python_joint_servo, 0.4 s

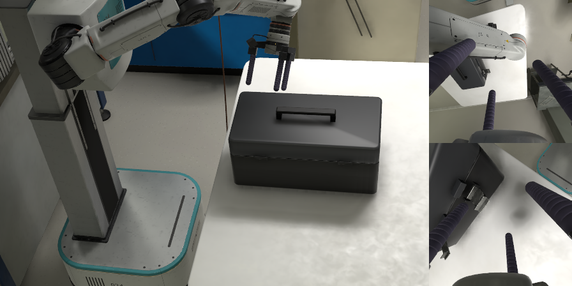R joints 113 -20 41 64 91 115 119, 568 29 114, -14 -62 -77, -99 14 7, 116. L joints 160 11 30 81 14 -104 60, 579 127 482, 0 0 -100, 0 100 0, 116. Torso joints 730. Camera 876 -1613 1506, -21 69 -69, 98 19 -11
right.servo_j([1.966, -0.344, 0.713, 1.120, 1.597, 2.014, 2.072])
right.gripper.move(0.116)
left.servo_j([2.795, 0.191, 0.523, 1.421, 0.238, -1.818, 1.047])
left.gripper.move(0.116)
torso.move(0.730)

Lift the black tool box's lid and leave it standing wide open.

right.servo_j([1.987, -0.344, 0.739, 1.145, 1.289, 2.179, 1.786])
left.servo_j([2.794, 0.190, 0.523, 1.421, 0.237, -1.816, 1.046])
